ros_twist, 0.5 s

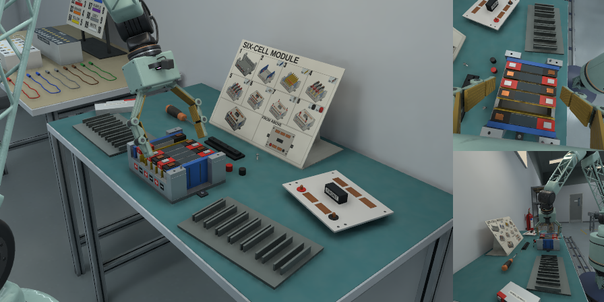R 295 -568 99, -50 -4 -87, -8 100 1, 163. Camera -680 3 668, 71 -53 -46, -60 -80 0

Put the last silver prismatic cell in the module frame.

twist: {linear: {x: 0.225, y: -0.030, z: 0.019}, angular: {x: 0.11, y: -0.25, z: 1.11}}
gripper: {position: 0.163}
